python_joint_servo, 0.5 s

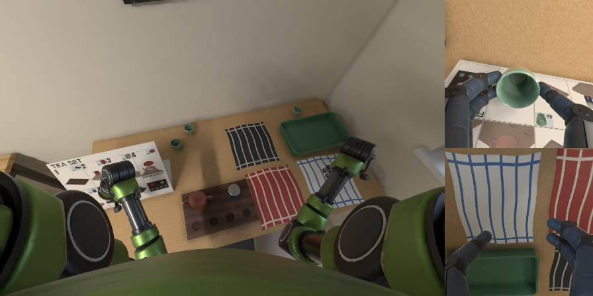R joints 35 0 119 -23 -86 -148, 392 -491 943, 0 0 -100, -31 95 0, 77, tips 0 -48 145, 12 47 147, -12 47 147. L joints 29 -21 131 -41 -101 -109, 260 404 906, 0 1 -100, -37 93 1, 46, tips 0 31 145, 12 -31 147, -12 -32 147. Torso joints 667. Base. Camera 97 1 1655, 48 1 -87, 2 -100 0
right.servo_j([0.611, -0.008, 2.085, -0.399, -1.493, -2.583])
right.gripper.move(0.077)
right.move_thumb(0.000, -0.048, 0.145)
right.move_index(0.012, 0.047, 0.147)
right.move_middle(-0.012, 0.047, 0.147)
left.servo_j([0.514, -0.360, 2.288, -0.712, -1.758, -1.905])
left.gripper.move(0.046)
left.move_thumb(0.000, 0.031, 0.145)
left.move_index(0.012, -0.031, 0.147)
left.move_middle(-0.012, -0.032, 0.147)
torso.move(0.667)
base.move(0.000, 0.000, 0.000)

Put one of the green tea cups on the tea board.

left.servo_j([0.063, -0.383, 2.350, -0.717, -1.809, -1.905])
left.gripper.move(0.031)
left.move_thumb(0.000, 0.024, 0.144)
left.move_index(0.012, -0.025, 0.146)
left.move_middle(-0.012, -0.024, 0.146)
